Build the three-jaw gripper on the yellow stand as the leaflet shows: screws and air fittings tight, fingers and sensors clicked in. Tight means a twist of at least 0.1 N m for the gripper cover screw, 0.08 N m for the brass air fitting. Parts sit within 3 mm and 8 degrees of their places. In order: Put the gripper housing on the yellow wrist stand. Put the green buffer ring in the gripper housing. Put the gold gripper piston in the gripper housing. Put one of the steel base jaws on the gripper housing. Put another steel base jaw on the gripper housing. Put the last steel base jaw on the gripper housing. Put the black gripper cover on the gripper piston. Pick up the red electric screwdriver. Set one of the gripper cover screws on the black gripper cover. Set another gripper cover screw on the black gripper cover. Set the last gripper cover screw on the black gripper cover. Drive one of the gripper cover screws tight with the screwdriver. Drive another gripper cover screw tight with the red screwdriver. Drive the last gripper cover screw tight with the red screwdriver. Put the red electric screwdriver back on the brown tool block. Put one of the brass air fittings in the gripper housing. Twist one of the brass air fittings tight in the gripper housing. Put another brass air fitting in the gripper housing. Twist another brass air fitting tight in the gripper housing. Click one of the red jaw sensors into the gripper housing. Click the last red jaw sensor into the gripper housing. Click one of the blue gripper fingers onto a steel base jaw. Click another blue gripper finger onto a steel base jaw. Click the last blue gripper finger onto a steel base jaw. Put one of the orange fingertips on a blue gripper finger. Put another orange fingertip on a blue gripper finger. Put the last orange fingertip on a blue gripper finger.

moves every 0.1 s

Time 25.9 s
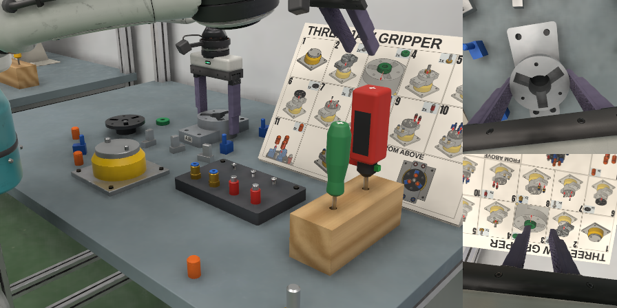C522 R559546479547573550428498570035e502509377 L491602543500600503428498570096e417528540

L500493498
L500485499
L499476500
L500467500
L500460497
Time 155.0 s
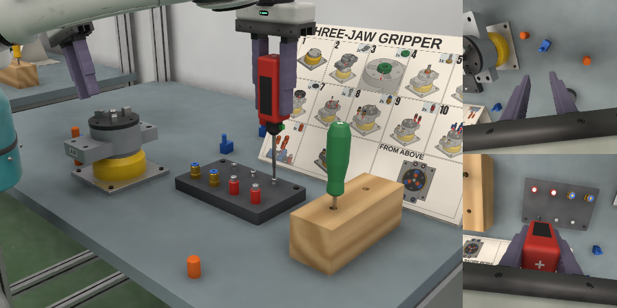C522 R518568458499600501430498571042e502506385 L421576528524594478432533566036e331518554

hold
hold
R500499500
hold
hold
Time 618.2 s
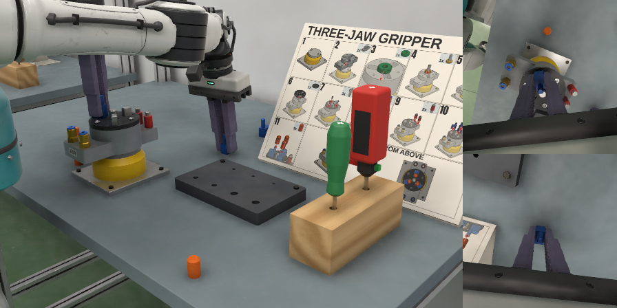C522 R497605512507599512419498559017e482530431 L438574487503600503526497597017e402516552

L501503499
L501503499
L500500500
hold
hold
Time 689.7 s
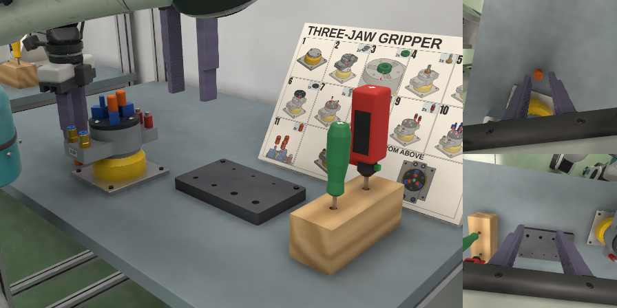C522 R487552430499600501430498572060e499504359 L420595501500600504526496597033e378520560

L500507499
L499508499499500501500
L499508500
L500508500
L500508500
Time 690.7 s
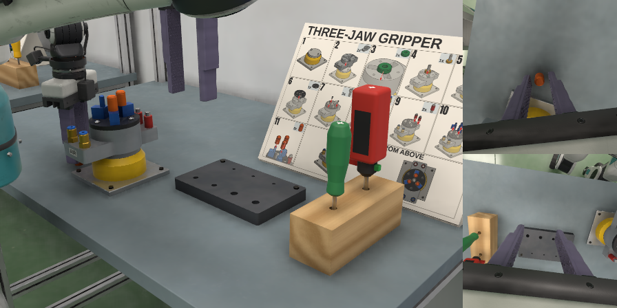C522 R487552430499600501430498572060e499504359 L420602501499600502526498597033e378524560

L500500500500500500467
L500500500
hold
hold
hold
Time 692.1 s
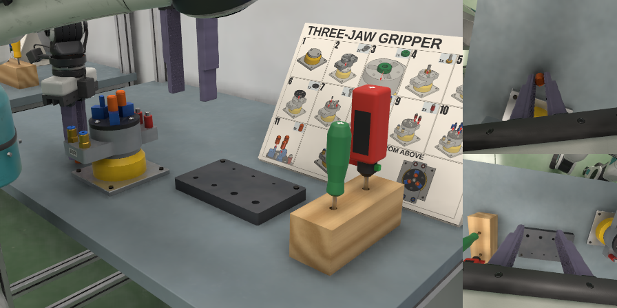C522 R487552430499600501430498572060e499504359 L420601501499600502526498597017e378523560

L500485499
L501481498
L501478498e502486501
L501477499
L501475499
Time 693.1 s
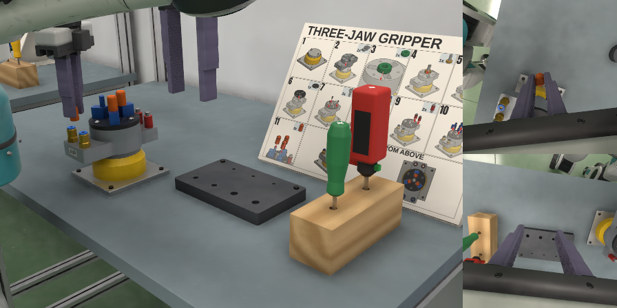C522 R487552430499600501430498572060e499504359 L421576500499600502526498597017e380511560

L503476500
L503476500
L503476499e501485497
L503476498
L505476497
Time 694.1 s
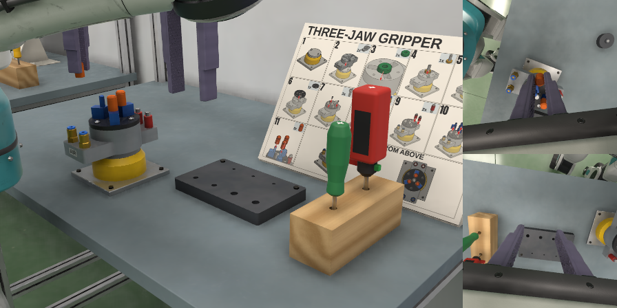C522 R487552430499600501430498572060e499505359 L429554495498600502526498597017e389498554

L520500487
L520502487
L518505488
L514508490
L508511493
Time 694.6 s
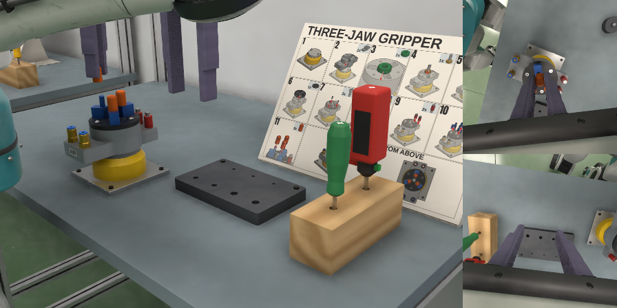C522 R487552430499600501430498572060e499505359 L439556488498600503526498597017e401498549

L503511496
L501508499
L500505499
hold
hold
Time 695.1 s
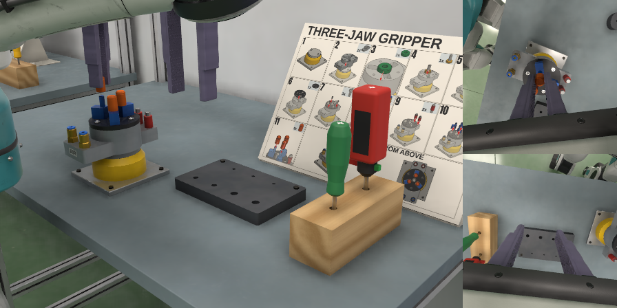C522 R487552430499600501430498572060e499505359 L440560487499600502526498597017e402500549

hold
L500501500
hold
L500502501
L500502501
L500502500
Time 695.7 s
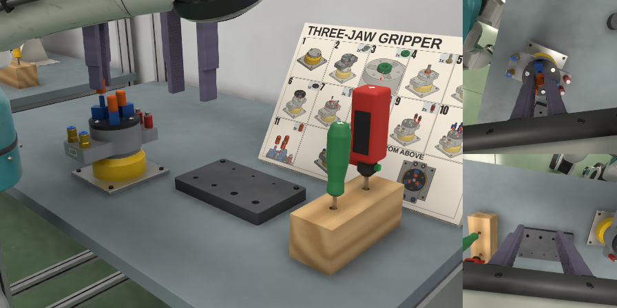C522 R487552430499600501430498572060e499505359 L440561487499600502526498597017e402500549

hold
L500501500
hold
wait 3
L499500500
L499501500
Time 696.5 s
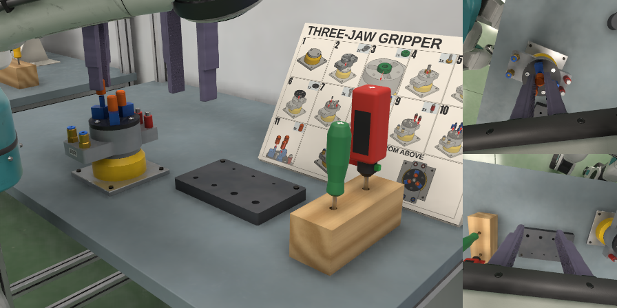C522 R487552430499600501430498572060e499505359 L439561487499600502526498597017e402500549

hold
L500502501
L500503500
hold
L500502500
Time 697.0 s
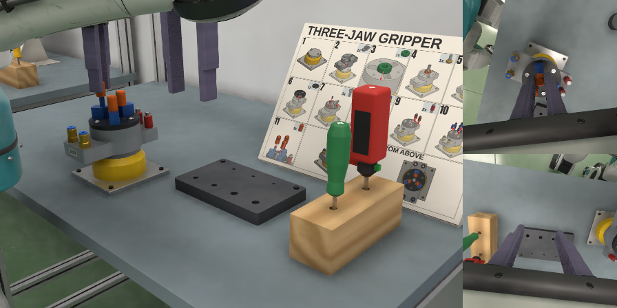C522 R487552430499600501430498572060e499505359 L439562487499600502526498597017e402501549

L500502500
L499503499e500497500
L499503499
L500504500
L500500500500500500500
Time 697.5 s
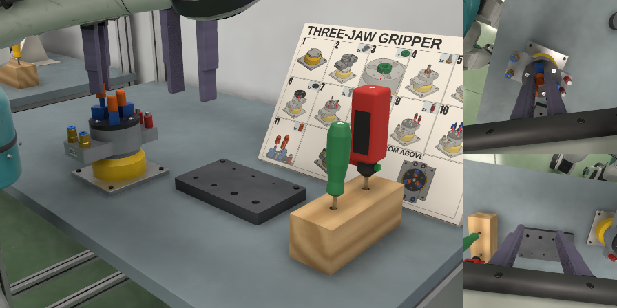C522 R487552430499600501430498572060e499504359 L439563487499600502526498597017e402500549

hold
R500499500
hold
hold
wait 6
L500501500
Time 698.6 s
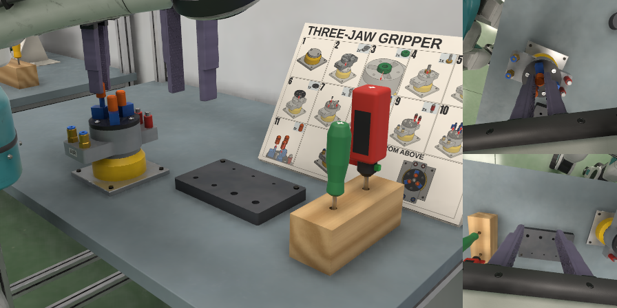C522 R487552430499600501430498572060e499504359 L439562487499600502526498597017e402500549

L501502500
L500502500
L500502500
L500502500
L500502500
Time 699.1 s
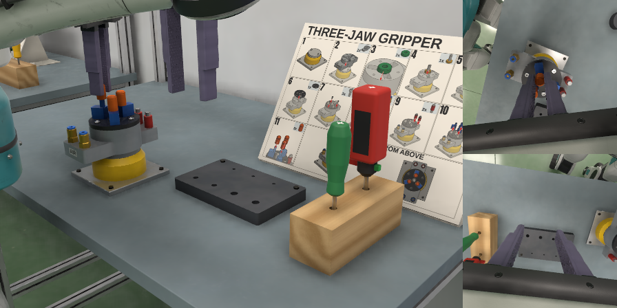C522 R487552430499600501430498572060e499504359 L440563487499600502526498597017e402501549

L500502500
L500502500
L500502500
L499503500
L499503500
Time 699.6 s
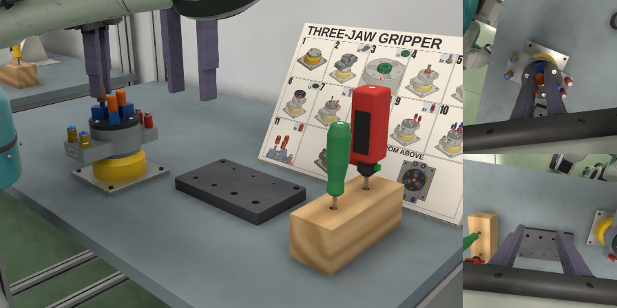C522 R487552430499600501430498572060e499504359 L439565487499600502526498597017e402501549

L500502500
L500502500
L500503500
L500503500
L500502500
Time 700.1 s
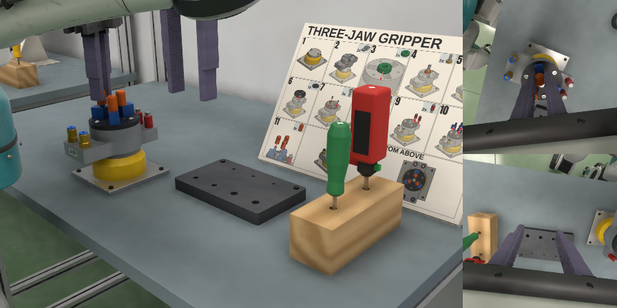C522 R487552430499600501430498572060e499504359 L439566487499600502526498597017e402502549

L500502500
L500502501
L500502501
hold
L501502500
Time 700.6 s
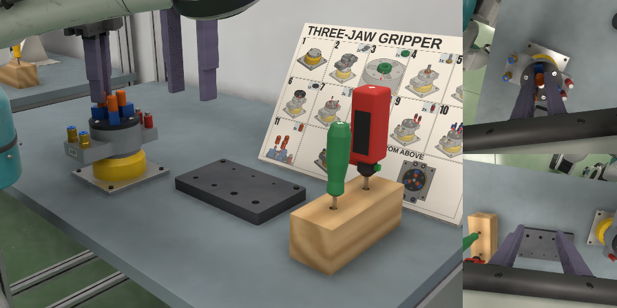C522 R487552430499600501430498572060e499504359 L439567487499600502526498597017e402503550

L501502499
L500502499
L500503500
hold
L500500500
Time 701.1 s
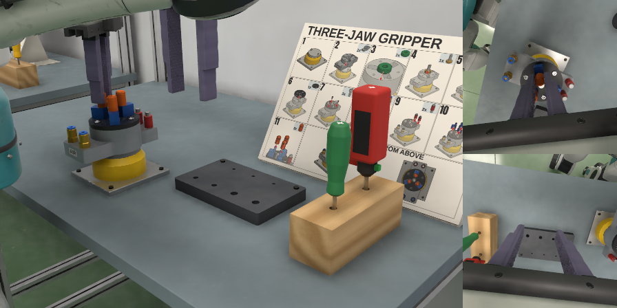C522 R487552430499600501430498572060e499504359 L439567487499600503526498597017e403503550

hold
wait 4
L500500500500500500514
L500500500500500500510
hold
hold
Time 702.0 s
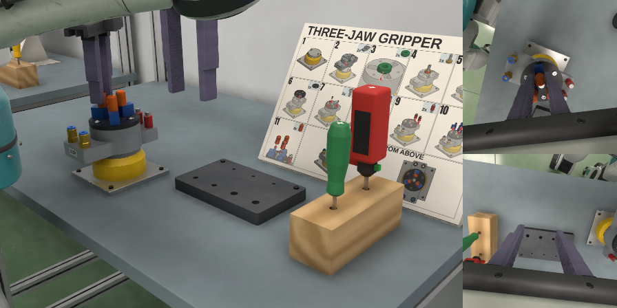C522 R487552430499600501430498572060e499504359 L439567487499600502526498597027e402503550

hold
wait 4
L500499500
L500497500
L500493500
L499489500
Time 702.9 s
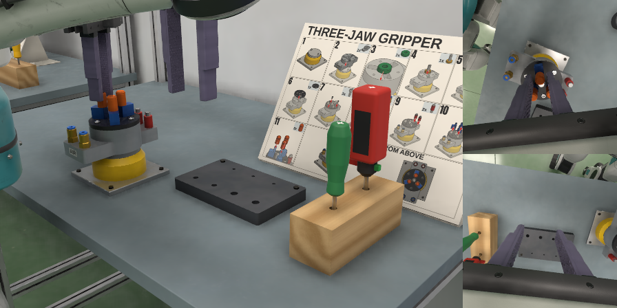C522 R487552430499600501430498572060e499504359 L439565487499600502526498597027e402502550

L499484500
L499480500
L499482500
L500488501
L500489503500501500500
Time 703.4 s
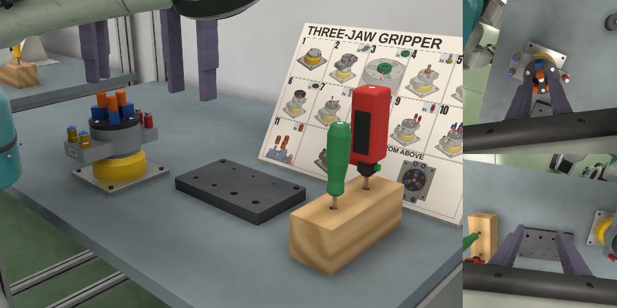C522 R487552430499600501430498572060e499504359 L439557487499600502526498597027e401498549

L499484505500503500540
L496482510500508500540
L492485516500513500540
L490490522499516500540
L490495525499516500540
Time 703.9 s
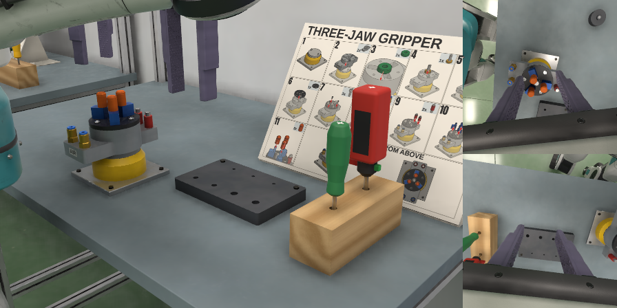C522 R487552430499600501430498572060e499504359 L436549495500600501545499589071e394498552

L489497525500516499540
L488497524500517499536
L488497524500517500500
L490498524500517500500e475505507
L491497524500516499500
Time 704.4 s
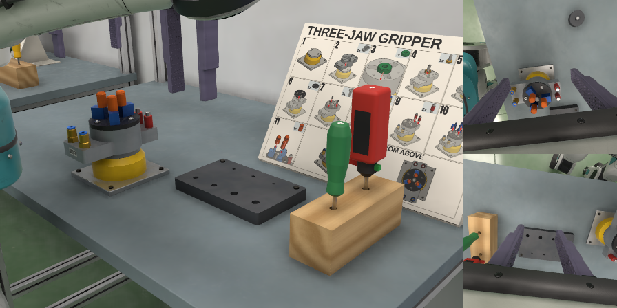C522 R487552430499600501430498572060e499504359 L431548509502600500571499570115e380502558

L492496523500515499500
L493497518500512500500e481499502
L495498512501508500500e486495500
L497499506501505500500e492496500
hold
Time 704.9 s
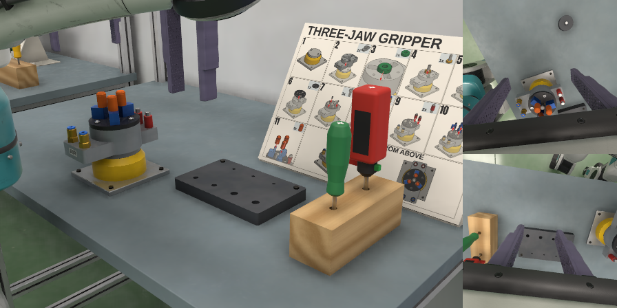C522 R487552430499600501430498572060e499504359 L428546516503600500582498557115e371502560

hold
hold
L500500500
hold
hold
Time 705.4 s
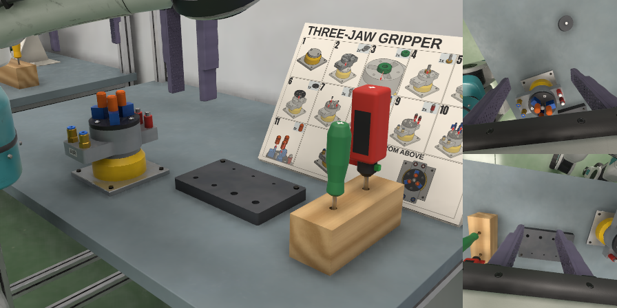C522 R487552430499600501430498572060e499504359 L428546516502600500582498557115e371502560

hold
hold
hold
hold
hold
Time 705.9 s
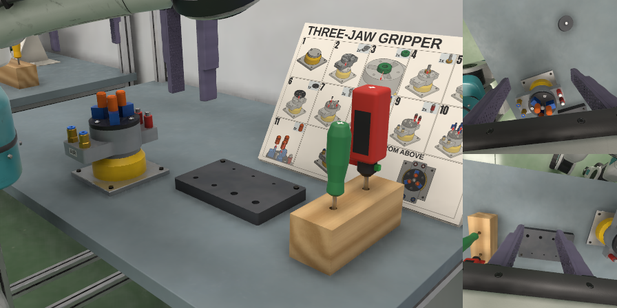C522 R487552430499600501430498572060e499504359 L428546516503600500582498557115e371502560

done
